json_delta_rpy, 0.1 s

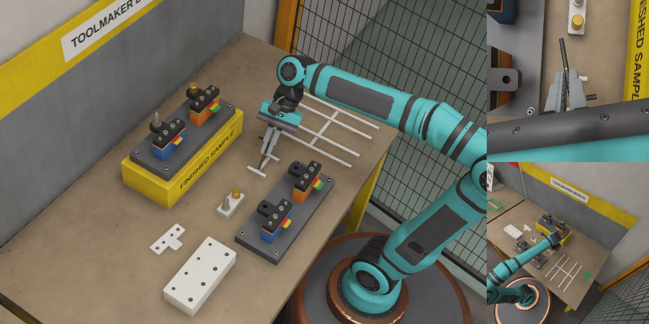R 457 9 117, 8 49 -87, 98 11 15, 6. Camera 147 1043 1292, 22 -62 -76, -91 -41 7

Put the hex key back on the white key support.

{"arm": {"position": {"x": -0.7, "y": -9.6, "z": -8.3}, "rotation": {"roll": 2.2, "pitch": 1.7, "yaw": -1.8}, "grip": 0.00}}
